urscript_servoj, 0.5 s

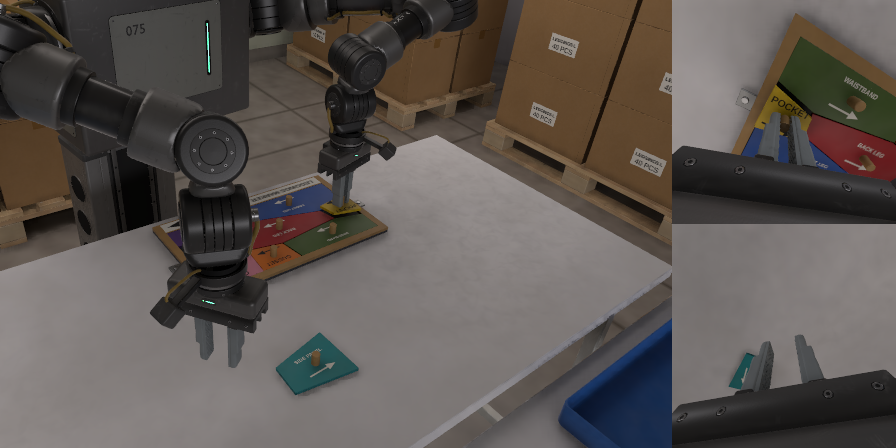R joints 112 22 -125 85 -65 22 -147, 596 -242 99, 0 0 -100, -88 -47 0, 28. L joints 105 31 -117 138 -68 -5 20, 367 221 37, 0 0 -100, 13 -99 0, 11. Torso joints 704. Base. Camera 1060 -563 691, -55 61 -57, 71 70 8
servoj([1.9526, 0.3903, -2.1863, 1.4808, -1.1373, 0.3909, -2.5636]) # right
rq_move(189) # right
servoj([1.8315, 0.5485, -2.0421, 2.4144, -1.1815, -0.0912, 0.3536]) # left
rq_move(229) # left
set_torso([0.704])
set_base([0.000, 0.000, 0.0000])

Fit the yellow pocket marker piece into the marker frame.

servoj([1.9520, 0.3883, -2.1866, 1.4782, -1.1376, 0.3919, -2.5642]) # right
servoj([1.8182, 0.4974, -2.0513, 2.3532, -1.2014, -0.0230, 0.3456]) # left
rq_move(254) # left
set_base([0.000, 0.000, -0.0001])
